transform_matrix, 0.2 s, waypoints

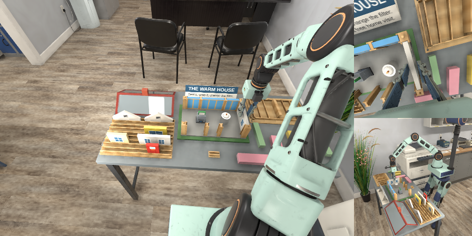R 568 -155 90, 0 0 -100, 1 -100 0, 28. Base. Camera -4 141 730, 63 5 -78, 7 -100 0
matrix: 1.000 0.011 0.003 0.568 0.011 -1.000 -0.002 -0.155 0.003 0.002 -1.000 0.090; gripper: 0.028
base: 0.000 0.000 0.000

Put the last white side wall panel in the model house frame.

matrix: 1.000 0.011 0.002 0.568 0.011 -1.000 0.000 -0.156 0.002 0.000 -1.000 0.105
